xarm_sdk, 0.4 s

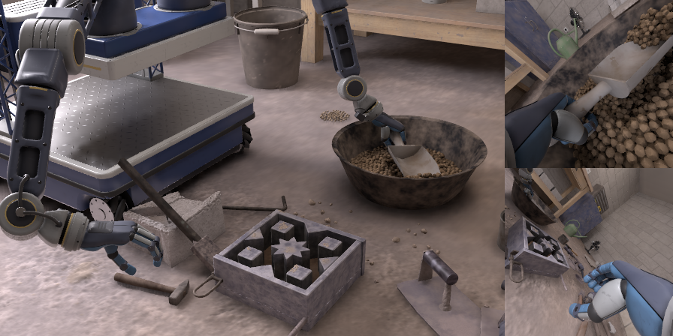R 649 -506 199, 36 31 -88, 67 58 47, 40, tips 12 13 104, 18 66 105, 3 66 105, -10 67 102. L 703 401 52, 17 -14 -98, -84 -54 -7, 0, tips 14 -41 99, 15 -50 103, 5 -30 63, -8 -27 58. Camera 1356 -1100 830, -54 71 -45, 80 59 -4
right.set_servo_cartesian([648.5, -505.9, 198.7, 151.8, 0.0, 131.1])
right.set_gripper_position(420)
right.move_thumb(12.0, 13.3, 104.5)
right.move_index(17.6, 65.6, 105.0)
right.move_middle(3.4, 65.9, 104.9)
right.move_ring(-10.5, 66.5, 102.4)
left.set_servo_cartesian([703.2, 400.5, 52.2, -175.9, -11.9, -57.9])
left.set_gripper_position(0)
left.move_thumb(13.8, -41.3, 99.1)
left.move_index(14.7, -49.8, 103.3)
left.move_middle(4.9, -29.5, 63.1)
left.move_ring(-8.3, -27.4, 57.7)

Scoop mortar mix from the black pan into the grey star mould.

right.set_servo_cartesian([648.5, -506.0, 198.6, 151.9, 0.0, 131.0])
right.set_gripper_position(421)
right.move_thumb(12.1, 13.8, 104.1)
right.move_index(17.6, 65.7, 105.0)
right.move_middle(3.4, 66.1, 104.9)
right.move_ring(-10.5, 66.4, 102.4)
left.set_servo_cartesian([710.0, 393.3, 89.3, -174.7, -16.1, -58.2])
left.move_thumb(16.9, -61.4, 87.8)
left.move_index(18.5, -27.0, 91.0)
left.move_middle(5.8, -32.5, 57.3)
left.move_ring(-8.3, -31.4, 50.7)
